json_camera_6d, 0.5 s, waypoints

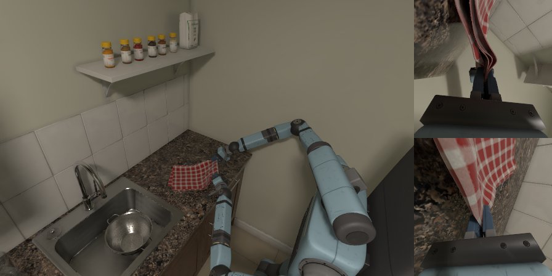R 46 148 1477, -75 50 42, -66 -63 -42, 5. L 54 232 1335, -24 -43 87, -46 -74 -49, 4. Camera 1921, 6 -84 -54
{"right": {"position": [0.046, 0.148, 1.477], "rotation": [-0.051, 0.595, -0.802, -0.656, -0.626, -0.423], "gripper": 0.005}, "left": {"position": [0.054, 0.232, 1.335], "rotation": [-0.857, 0.516, 0.016, -0.455, -0.741, -0.494], "gripper": 0.004}}

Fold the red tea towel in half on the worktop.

{"right": {"position": [0.055, 0.167, 1.490], "rotation": [-0.049, 0.595, -0.802, -0.682, -0.607, -0.408], "gripper": 0.000}, "left": {"position": [0.061, 0.244, 1.342], "rotation": [-0.857, 0.515, 0.016, -0.455, -0.740, -0.495], "gripper": 0.000}}
